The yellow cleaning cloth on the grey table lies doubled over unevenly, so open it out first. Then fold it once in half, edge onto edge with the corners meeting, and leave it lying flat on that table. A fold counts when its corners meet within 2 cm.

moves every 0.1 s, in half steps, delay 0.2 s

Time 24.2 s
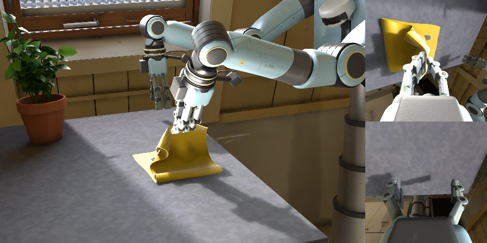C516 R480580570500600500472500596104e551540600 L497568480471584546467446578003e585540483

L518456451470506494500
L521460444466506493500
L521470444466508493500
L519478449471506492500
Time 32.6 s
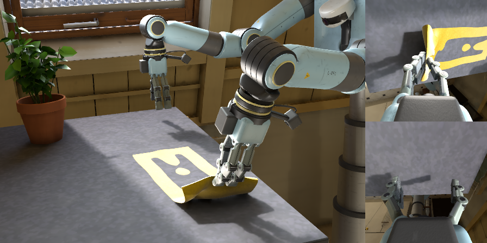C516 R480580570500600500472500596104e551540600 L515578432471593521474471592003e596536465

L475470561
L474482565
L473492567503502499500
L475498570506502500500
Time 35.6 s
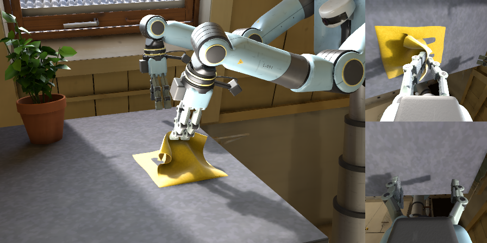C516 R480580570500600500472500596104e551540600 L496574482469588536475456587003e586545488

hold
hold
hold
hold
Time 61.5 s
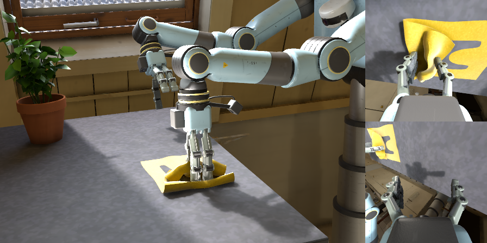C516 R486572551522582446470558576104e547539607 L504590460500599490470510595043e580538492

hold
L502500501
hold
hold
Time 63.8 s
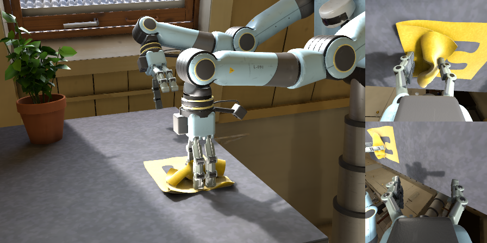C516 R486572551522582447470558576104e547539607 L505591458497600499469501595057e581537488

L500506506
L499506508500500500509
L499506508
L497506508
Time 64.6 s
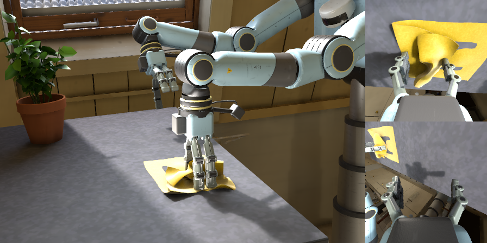C516 R486572551522582447470558576104e547540607 L504591460498600498469501595077e580537489

hold
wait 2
L501506503502500501508
L501506504
L500508506502500501517
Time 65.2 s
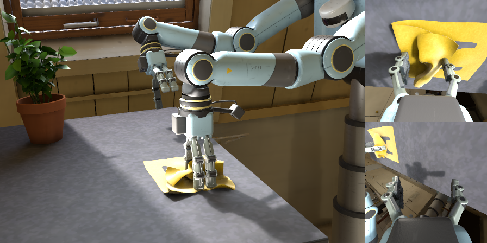C516 R486572551522582447470558576104e547540607 L504591460497600498469501595077e580537489

L497506508
L497504509500500500509
L496506511
L497504509
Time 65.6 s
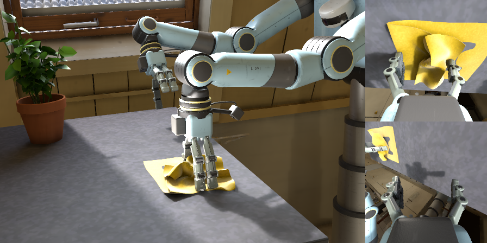C516 R486572551522582447470558576104e547539607 L504592462497600499469500595101e580537490

L499504508
L500506506
hold
hold
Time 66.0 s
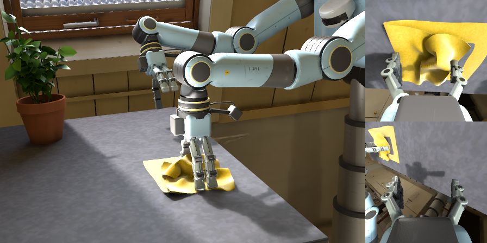C516 R486572551522582447470558576104e547539607 L503593463497600499469500595104e580538490

hold
L499486502
L501470504500500500492
L498448506500502500500
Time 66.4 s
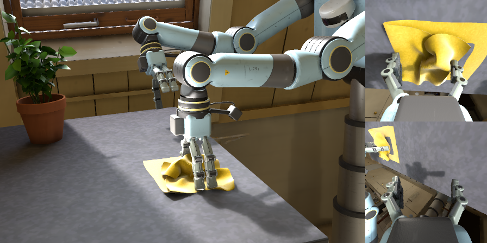C516 R486572551522582447470558576104e547540607 L503592463498600499469500595104e580538491

L499438508500504500476
L497442514500506500500
L498462518502508501500
L498480512
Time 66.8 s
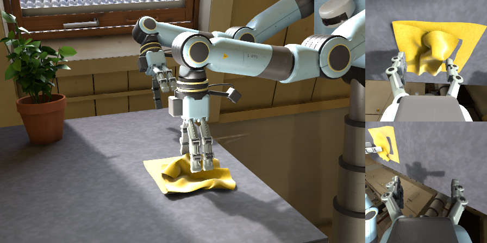C516 R486572551522582447470558576104e547539607 L503581465497600499472500596080e579536491

L501492504501504498500
hold
L500500500500500500500
L500502500500498500496
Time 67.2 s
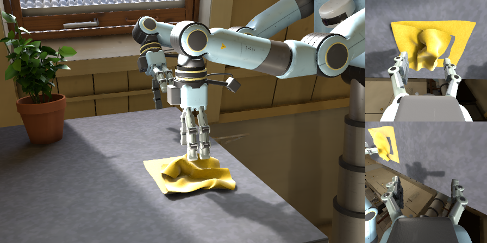C516 R486572551522582447470558576104e547539607 L503578467497600500475500597080e578536492

L503512499
L501524498500500500492
L501534498499498502500
L500538500497498501500
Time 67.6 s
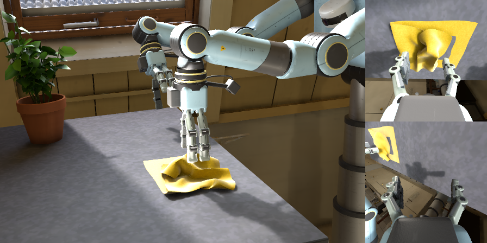C516 R486572551522582447470558576104e547540607 L502581466498600500474500597070e579536492

L502532501
L502520501
hold
L500502500500500500497
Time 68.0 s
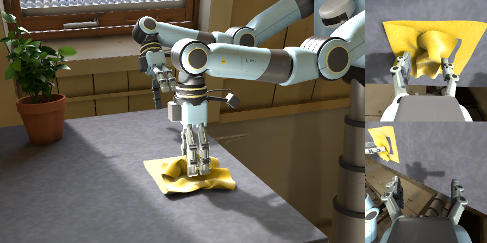C516 R486572551522582447470558576104e547540607 L502588466497600499473501596070e579538492

L500500500500498500497
hold
hold
hold
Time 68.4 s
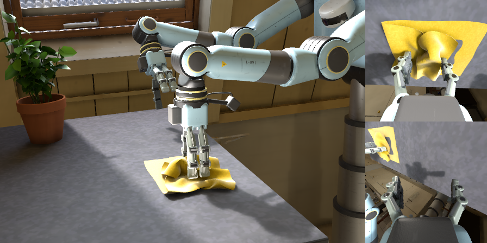C516 R486572551522582447470558576104e547540607 L502588466497600499472501596067e579538492

L502500501
L502506501
L502510501
L500512500
L500510500
L500510500
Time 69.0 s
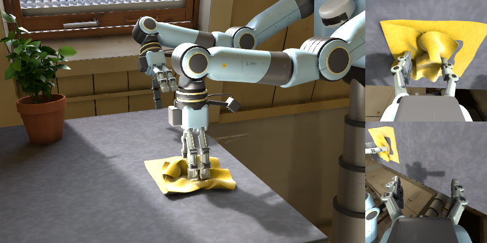C516 R486572551522582447470558576104e547540607 L503590466497600499472501596067e580538492

L502510501
L502498501
hold
hold
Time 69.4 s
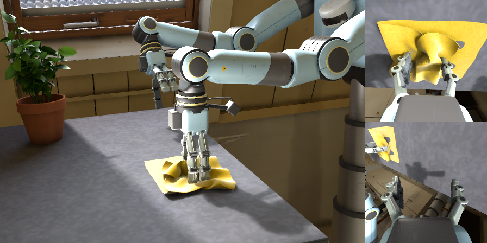C516 R486572551522582446470558576104e547540607 L502591466497600499473500596067e580538492

hold
hold
L500500500
hold
L502502501
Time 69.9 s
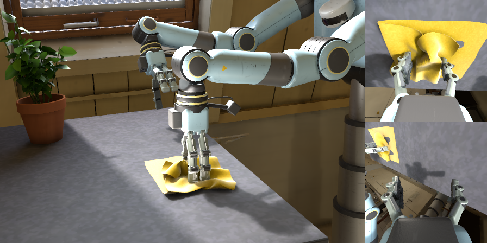C516 R486572551522582447470558576104e547540607 L502591466497600499472500596067e580538492

L502504501500500500510
L499506502
L498506506500500500518
L499504510
L499504510500500500510
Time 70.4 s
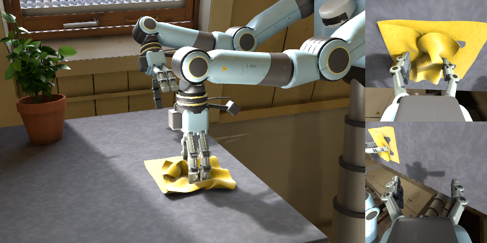C516 R486572551522582447470558576104e547540607 L502591466497600499472500596079e579538493

L498506512
L496506511500500500512
L498506512
L499504510
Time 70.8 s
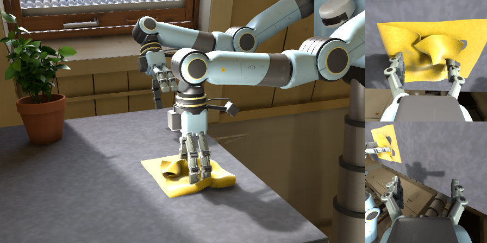C516 R486572551522582447470558576104e547540607 L502592469497600499473500596096e579538494

L499504508
hold
L499504502
hold
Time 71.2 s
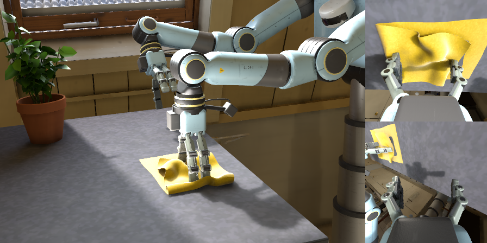C516 R486572551522582447470558576104e547539607 L501593470497600500473500596104e579539495

hold
L500498500500500500500
L500486500
L502470501497500501490
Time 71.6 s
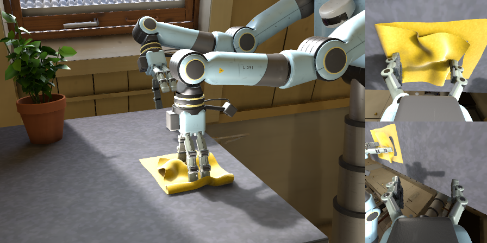C516 R486572551522582447470558576104e547540607 L501593471497600500473499596104e579538495

L509454511
L518448523498500499469
L528458537
L532474549500500500476
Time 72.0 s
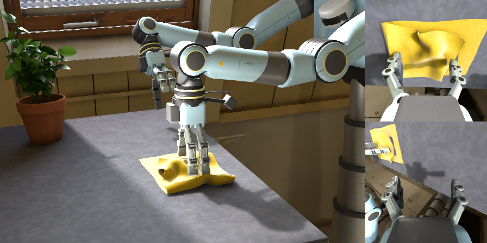C516 R486572551522582447470558576104e547539607 L502586472496600499473500596090e580541496

L531484546
L526488536
L516494520
hold
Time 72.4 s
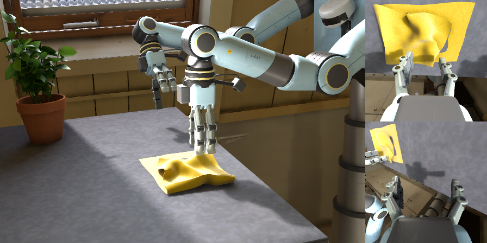C516 R486572551522582447470558576104e547539607 L508580481496600498472500596060e584550502

hold
L500498500500500500500
hold
L501502503500500500496
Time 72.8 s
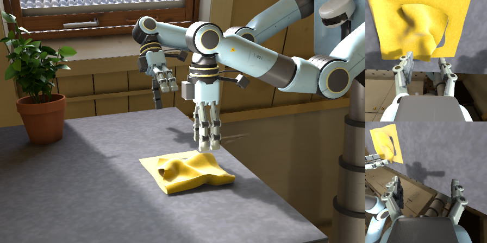C516 R486572551522582447470558576104e547539607 L510580482496600499472500596060e584550502

L505522504
L510542508500500500494
L509544505
L503534503500500500493
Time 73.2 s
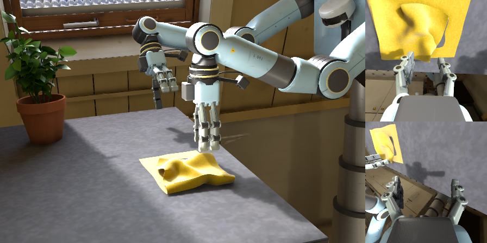C516 R486572551522582447470558576104e547540607 L510583483496600498472500596054e586553503

L500520500
L502510501
L502502501
hold
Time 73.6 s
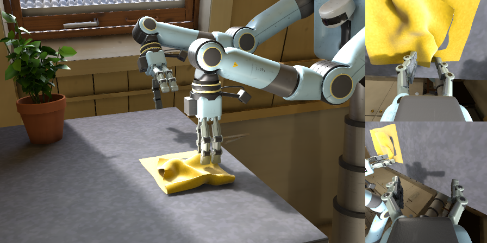C516 R486572551522582447470558576104e547540607 L511589483496600499472500596045e587554503

L500498500500500500460
L500500500500500500460
L502500501500500500462
L502498501
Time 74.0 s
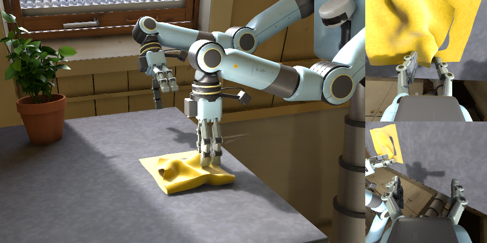C516 R486572551522582447470558576104e547540607 L511590483496600499472500596038e587554503

hold
hold
hold
hold
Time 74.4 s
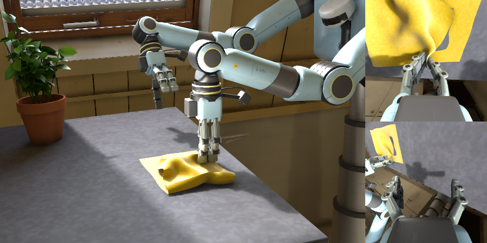C516 R486572551522582447470558576104e547540607 L511589483496600499472500596003e587554503

hold
L501490496508500507500
L502480494517500512500
L503472491525498513500
L501468490532498513500
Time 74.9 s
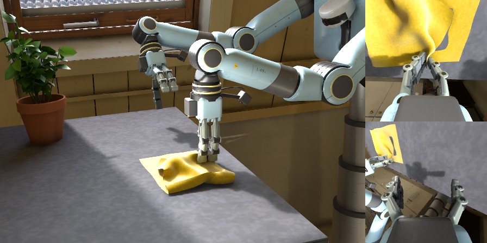C516 R486572551522582446470558576104e547540607 L511588483493600502472496596003e589555501

L499470491533500513500
L500478494534500511500
L499484496534500511500
L499486496536500512500
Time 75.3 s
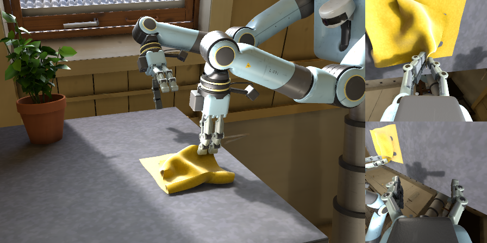C516 R486572551522582446470558576104e547540607 L511583481485596524473473592003e591554490

L501488496536500512500
L499488496534500511500
L499488496533500509500
L499488496531500508500
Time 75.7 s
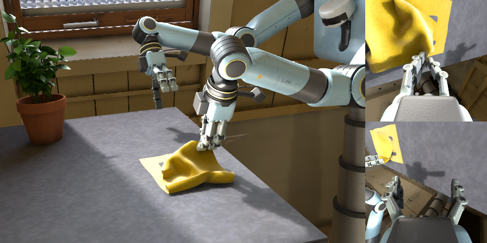C516 R486572551522582446470558576104e547540607 L511580480478585547476449582003e595552482

L499490497527500509500
L501492498521500507500
L501494498513500504500
hold
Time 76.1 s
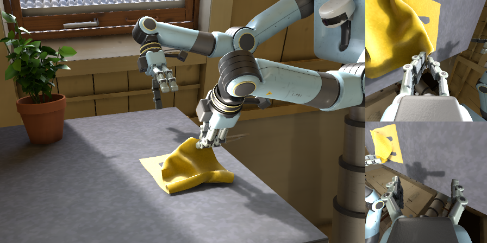C516 R486572551522582447470558576104e547540607 L510578480473572564480431570003e597550477

hold
hold
hold
hold
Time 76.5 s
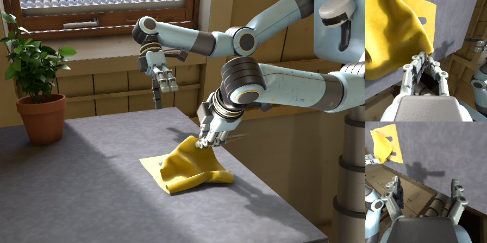C516 R486572551522582447470558576104e547540607 L510578479472569566481428567003e597550477

L500508506506500502500
L496516511511500504500
L495522515515500505500
L493522515515500505500
L496524511513498504500
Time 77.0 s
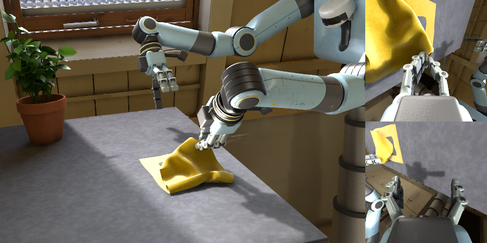C516 R486572551522582447470558576104e547540607 L510580481471565570482424563003e597551477

L496524505509498503500
L500520500
L501514496
L503508497
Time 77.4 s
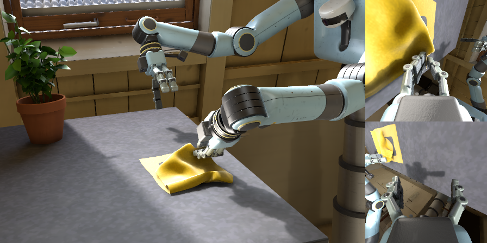C516 R486572551522582447470558576104e547540607 L509585483470558576484419556003e596550477

hold
hold
hold
L500500500500500500513
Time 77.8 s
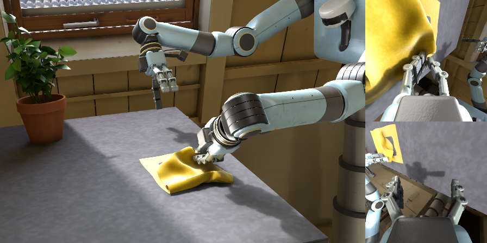C516 R486572551522582447470558576104e547540607 L509587482469558575484419556003e597551477

hold
hold
hold
L504492493
L509482480
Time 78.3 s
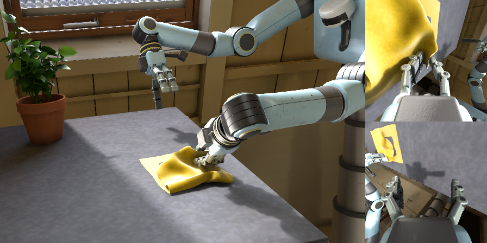C516 R486572551522582447470558576104e547540607 L509587482469558575484419556016e596550477

L512478477494500498504
L509482486482500496500
L505490497472500495507
L500492506468500494500
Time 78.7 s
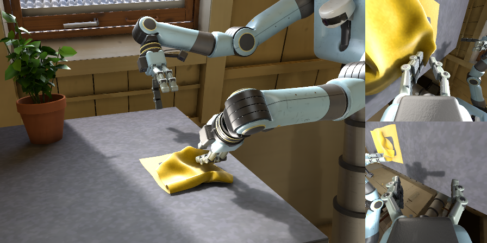C516 R486572550522582447470558576104e547539607 L510584479470561573483421559021e598550476

L499494508466500493506
L499496508465500492500
L500494506465498492506
L499494508465498490500
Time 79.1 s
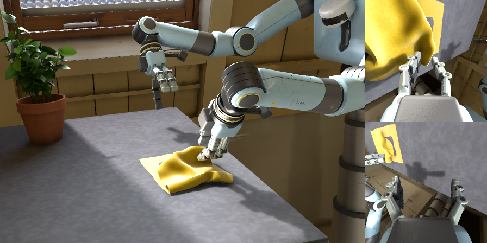C516 R486572551522582447470558576104e547539607 L510583479473578556480438576032e597554480

L499494508465498490506
L500492506465500492500
L500492506465500492506
L500494506465500492500
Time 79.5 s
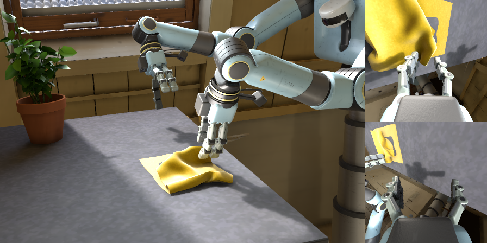C516 R486572551522582447470558576104e547539607 L510581481477591534475461589043e594555488

L500494506466500493505
L502494507469498492500
L500494506473498493500
L501494504477500494500
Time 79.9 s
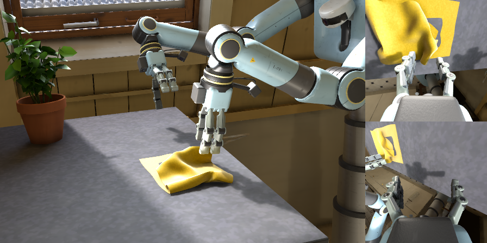C516 R486572551522582447470558576104e547539607 L510580482481598510473485595053e590556498

L501496503484500497500
hold
L502500501498500499503
hold
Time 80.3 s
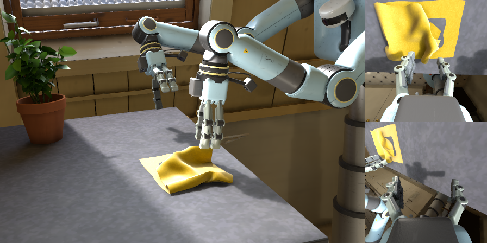C516 R486572551522582447470558576104e547540607 L510579482485599496472500596053e589557503

hold
hold
hold
L498492499503496499500
L494488498503490499500
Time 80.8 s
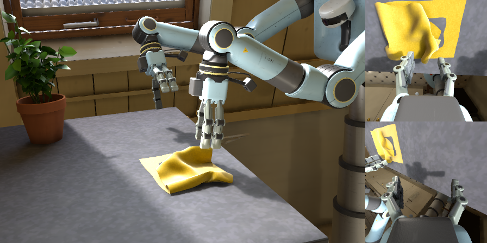C516 R486572551522582447470558576104e547540607 L510579482485599495472500596056e589557504

L489490496503480499500
L487496496503472497500
L485500495504466495500
L483500494504464495500
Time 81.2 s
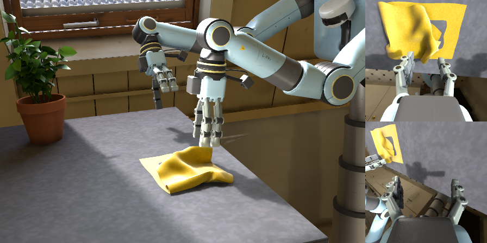C516 R486572551522582447470558576104e547540607 L509578482487599496462499593056e586553503

L482498496504464495500
L482498496503464497500
L483498494503464497500
L483500494503466497500
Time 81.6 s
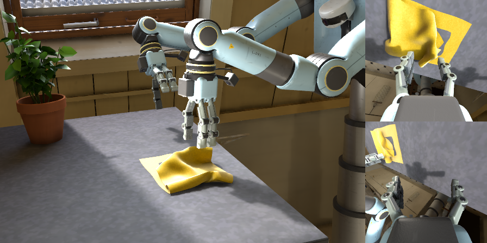C516 R486572551522582447470558576104e547540607 L505578481492600496439499580056e582547502

L485500495503466497500
L485498495503468497500
L487498496503474497500
L491498497503480499500
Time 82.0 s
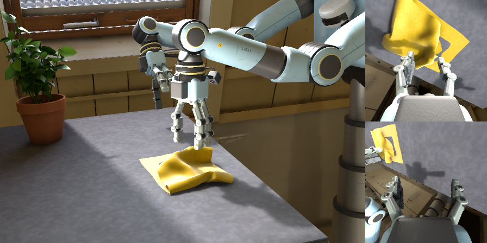C516 R486572551522582447470558576104e547540607 L501578480496600497421499561056e578540501

hold
hold
L502500501500500500500
hold
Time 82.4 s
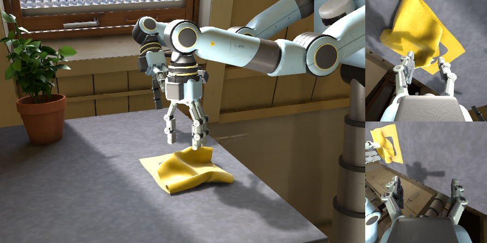C516 R486572551522582447470558576104e547540607 L499578479498600498414500552056e576537500

hold
L502510501500502500500
L504524501
L504536501501504498500
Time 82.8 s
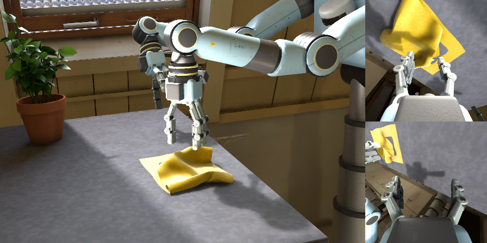C516 R486572551522582447470558576104e547539607 L499578479498600498414500552057e576537500

L504538501
L504530501500502500500
L503520499500502500500
L503508499
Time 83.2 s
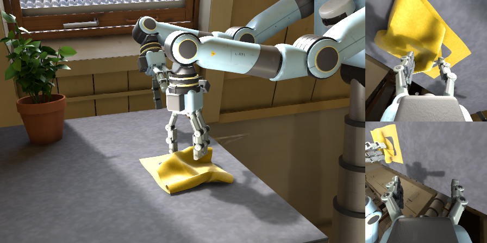C516 R486572551522582447470558576104e547540607 L500586480499600498416500554057e577539500

hold
hold
L499502502
L500506500
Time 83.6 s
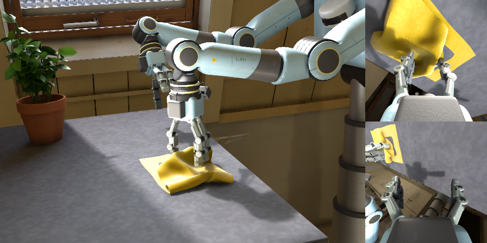C516 R486572551522582447470558576104e547540607 L500588479499600498416500554056e578539500

L500510500
L502510501
L502510501
L502510501
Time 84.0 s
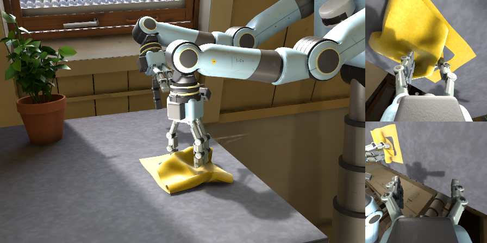C516 R486572551522582447470558576104e547540607 L500589479499600498416500554056e578539500

L502510501
L500498500
hold
L500500500
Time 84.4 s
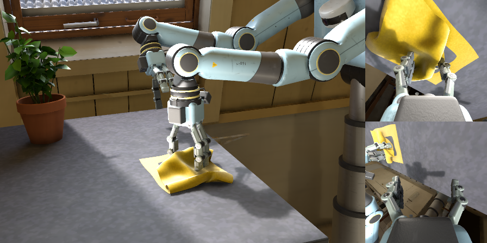C516 R486572551522582446470558576104e547539607 L500591479499600498416500554056e578539500

hold
hold
hold
hold
